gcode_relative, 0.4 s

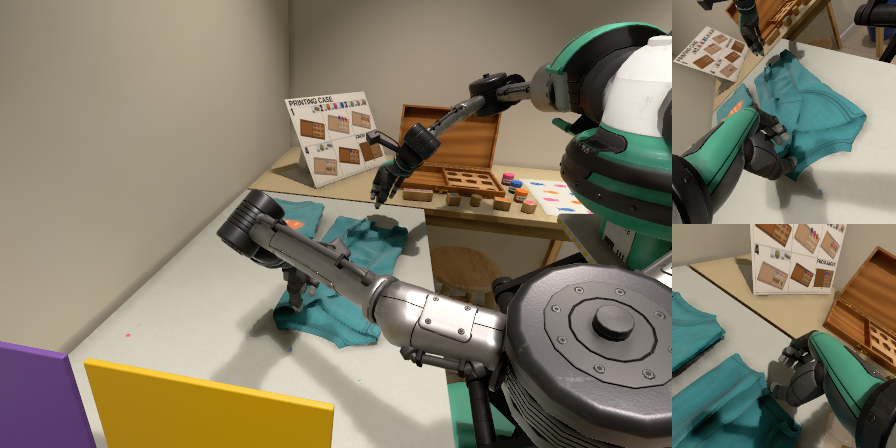R 442 -282 73, 25 6 -97, 25 -97 0, 34, tips 15 22 124, 21 71 125, 4 72 125, -13 72 122, -28 74 109. L 517 126 57, 0 -5 -100, 13 99 -5, 27, tips 15 -26 125, 21 -67 125, 4 -68 126, -13 -68 122, -28 -70 109. Base. Camera 382 564 438, 17 -87 -47, -98 -22 5

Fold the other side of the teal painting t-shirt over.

T1 G91 G1 X-27.1 Y7.1 Z6.1 A-1.7 B6.8 C-3.6 S34.3
T2 G91 G1 X-53.3 Y8.1 Z5.7 A-0.3 B0.0 C1.3 S27.0
